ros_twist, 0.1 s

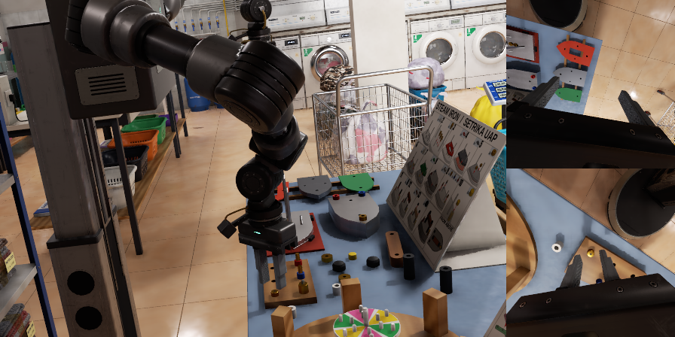R 318 -300 50, 0 0 -100, -71 70 0, 33. L 358 399 327, 0 0 -100, 0 100 0, 110. Base. Camera 329 -1345 582, -2 96 -28, 99 -2 -12

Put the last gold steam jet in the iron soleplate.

right_twist: {linear: {x: 0.001, y: -0.004, z: -0.013}, angular: {x: 0.00, y: 0.00, z: 0.00}}
right_gripper: {position: 0.033}
left_twist: {linear: {x: 0.000, y: 0.000, z: 0.000}, angular: {x: 0.00, y: 0.00, z: 0.00}}
left_gripper: {position: 0.110}
cmd_vel: {linear: {x: 0.000, y: 0.000}, angular: {z: 0.00}}
